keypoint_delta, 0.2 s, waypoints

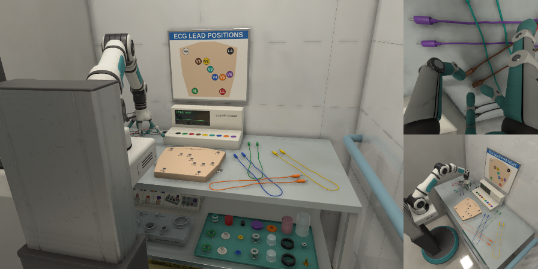R -322 520 1396, 0 100 0, 1 0 100, 40, tips 0 -28 132, 110 -36 132, 16 23 133, -16 22 132, -109 -35 132. Base. Camera 570, -1 35 94, 100 3 0

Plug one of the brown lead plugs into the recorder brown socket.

R500520500500500507500500493t500505500i504498496m497496500r503496500l495499495 B500500500
